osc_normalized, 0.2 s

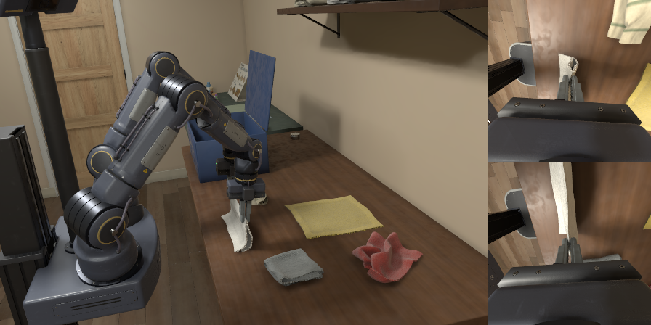R 445 45 106, -11 0 -99, 99 -1 -11, 5. L 445 257 107, -11 0 -99, 99 0 -11, 4. Base. Camera 231 -1137 711, 18 93 -33, 97 -21 -8

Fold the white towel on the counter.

[0.094, -0.003, -0.073, -0.005, 0.071, 0.001, 0.97, 0.098, 0.000, -0.070, -0.007, 0.073, 0.001, 0.97, 0.000, 0.000, 0.000]
